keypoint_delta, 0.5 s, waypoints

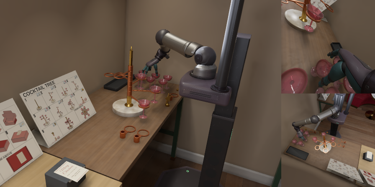R 117 649 1830, 0 100 0, -94 0 -35, 94, tips 15 -8 124, 24 102 126, 6 102 125, -10 41 66, -22 39 60. Base. Camera 775, 2 41 91, 100 -6 0

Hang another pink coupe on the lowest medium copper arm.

R499523501t500500500i500499500m500500500r500500500l500500500 B500500500
